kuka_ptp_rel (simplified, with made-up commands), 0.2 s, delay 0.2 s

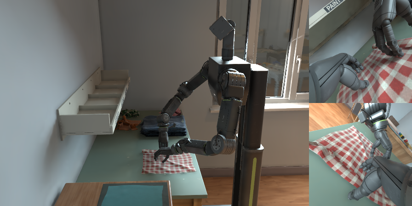R joints 39 40 -82 86 80 -41 -55, 393 -113 20, 0 -8 -100, 1 100 -8, 70, tips 13 -2 104, 18 80 105, 3 80 105, -10 81 102, -23 81 89. L joints 8 22 -62 88 -48 -40 83, 432 22 22, 40 -11 -91, -88 24 -42, 30, tips 13 -18 105, 18 -60 105, 3 -60 105, -10 -61 103, -23 -63 92. Torso joints 844. Base. Camera 453 1501 867, 0 -95 -31, -100 0 -2

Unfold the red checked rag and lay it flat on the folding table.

R: PTP_REL {A1 -0.25, A2 0.83, A3 0.34, A4 -0.12, A5 1.06, A6 -0.01, A7 -1.51}
R: GRIP(69.5)
L: GRIP(36.5)
